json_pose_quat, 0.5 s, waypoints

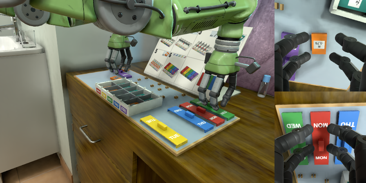R 577 -273 69, 0 0 -100, -100 0 0, 20, tips 18 -18 147, 18 18 147, -18 18 146, -18 -18 146. L 518 155 66, -1 1 -100, -97 -22 1, 39, tips 18 30 147, 18 -25 147, -18 -24 147, -18 24 147. Base. Camera 81 -541 309, 57 73 -39, 80 -60 4
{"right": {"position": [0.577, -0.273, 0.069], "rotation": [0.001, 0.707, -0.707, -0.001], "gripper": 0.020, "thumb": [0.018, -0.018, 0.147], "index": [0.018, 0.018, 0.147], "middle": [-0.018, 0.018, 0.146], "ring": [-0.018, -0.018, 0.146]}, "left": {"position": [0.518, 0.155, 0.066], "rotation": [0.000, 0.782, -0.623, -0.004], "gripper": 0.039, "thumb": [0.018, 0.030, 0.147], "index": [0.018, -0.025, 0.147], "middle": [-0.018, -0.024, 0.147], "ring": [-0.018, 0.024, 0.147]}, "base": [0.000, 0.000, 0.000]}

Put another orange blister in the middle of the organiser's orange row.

{"right": {"position": [0.577, -0.274, 0.069], "thumb": [0.018, -0.017, 0.146], "index": [0.018, 0.019, 0.147]}, "left": {"position": [0.520, 0.156, 0.050], "rotation": [-0.001, 0.782, -0.623, 0.002], "gripper": 0.022, "thumb": [0.018, 0.021, 0.146], "index": [0.018, -0.016, 0.145], "middle": [-0.018, -0.016, 0.145], "ring": [-0.018, 0.015, 0.146]}}
